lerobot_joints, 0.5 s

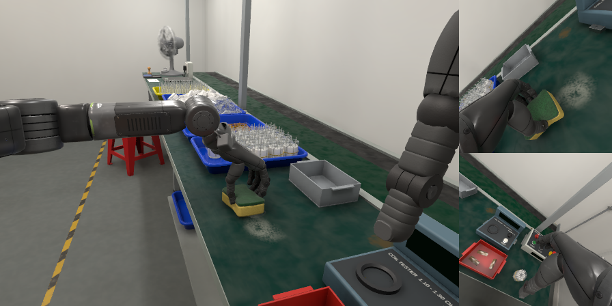R joints 126 13 -82 94 79 -96 79, 503 30 301, 0 0 -100, 100 0 0, 96, tips 15 -12 123, 21 106 124, 4 106 125, -13 107 122, -28 104 102. L joints 58 72 -46 82 73 -55 7, 568 510 27, 0 0 -100, -100 -2 0, 48, tips 17 -12 125, 21 -75 125, 4 -74 125, -13 -70 122, -27 -71 109. Torso joints 168. Camera 326 -62 382, 30 88 -37, 95 -31 3
{"right_j1.pos": 126.1, "right_j2.pos": 13.2, "right_j3.pos": -81.7, "right_j4.pos": 93.8, "right_j5.pos": 79.0, "right_j6.pos": -96.2, "right_j7.pos": 79.2, "right_grip.pos": 100, "right_thumb_x.pos": 14.9, "right_thumb_y.pos": -12.0, "right_thumb_z.pos": 123.1, "right_index_x.pos": 21.1, "right_index_y.pos": 105.6, "right_index_z.pos": 124.2, "right_middle_x.pos": 3.9, "right_middle_y.pos": 106.3, "right_middle_z.pos": 125.3, "right_ring_x.pos": -12.6, "right_ring_y.pos": 106.7, "right_ring_z.pos": 121.6, "right_little_x.pos": -28.2, "right_little_y.pos": 104.3, "right_little_z.pos": 102.2, "left_j1.pos": 58.4, "left_j2.pos": 71.7, "left_j3.pos": -45.7, "left_j4.pos": 82.0, "left_j5.pos": 73.0, "left_j6.pos": -54.7, "left_j7.pos": 7.5, "left_grip.pos": 50, "left_thumb_x.pos": 17.4, "left_thumb_y.pos": -12.1, "left_thumb_z.pos": 124.8, "left_index_x.pos": 20.8, "left_index_y.pos": -75.4, "left_index_z.pos": 125.5, "left_middle_x.pos": 4.0, "left_middle_y.pos": -74.1, "left_middle_z.pos": 125.0, "left_ring_x.pos": -12.7, "left_ring_y.pos": -69.6, "left_ring_z.pos": 121.7, "left_little_x.pos": -27.2, "left_little_y.pos": -70.7, "left_little_z.pos": 109.5, "t1.pos": 167.5}

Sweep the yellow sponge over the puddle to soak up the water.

{"right_j1.pos": 126.1, "right_j2.pos": 13.4, "right_j3.pos": -81.7, "right_j4.pos": 93.9, "right_j5.pos": 79.1, "right_j6.pos": -96.3, "right_j7.pos": 79.2, "right_grip.pos": 100, "right_thumb_x.pos": 14.9, "right_thumb_y.pos": -12.0, "right_thumb_z.pos": 123.1, "right_index_x.pos": 21.1, "right_index_y.pos": 105.6, "right_index_z.pos": 124.3, "right_middle_x.pos": 3.9, "right_middle_y.pos": 106.3, "right_middle_z.pos": 125.3, "right_ring_x.pos": -12.6, "right_ring_y.pos": 106.7, "right_ring_z.pos": 121.6, "right_little_x.pos": -28.2, "right_little_y.pos": 104.3, "right_little_z.pos": 102.2, "left_j1.pos": 63.0, "left_j2.pos": 64.2, "left_j3.pos": -46.2, "left_j4.pos": 77.1, "left_j5.pos": 67.8, "left_j6.pos": -58.1, "left_j7.pos": 8.1, "left_grip.pos": 34, "left_thumb_x.pos": 15.6, "left_thumb_y.pos": -18.0, "left_thumb_z.pos": 124.3, "left_index_x.pos": 20.8, "left_index_y.pos": -73.7, "left_index_z.pos": 125.3, "left_middle_x.pos": 4.1, "left_middle_y.pos": -73.2, "left_middle_z.pos": 124.4, "left_ring_x.pos": -12.5, "left_ring_y.pos": -68.8, "left_ring_z.pos": 122.1, "left_little_x.pos": -27.1, "left_little_y.pos": -71.0, "left_little_z.pos": 109.4, "t1.pos": 167.4}
